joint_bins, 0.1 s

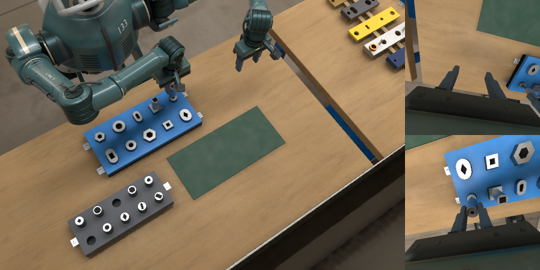R joints 111 -8 -91 95 -70 84 -79, 292 132 107, 1 0 -100, 1 -100 0, 24. L joints 114 79 -91 113 -76 109 -143, 360 379 156, 0 0 -100, 1 -100 0, 60. Torso joints 256. Base. Camera 882 -210 1253, -31 27 -91, 53 84 6

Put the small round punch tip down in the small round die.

128 128 128 128 128 128 128 0 128 128 128 128 128 128 128 138 128 128 128 128
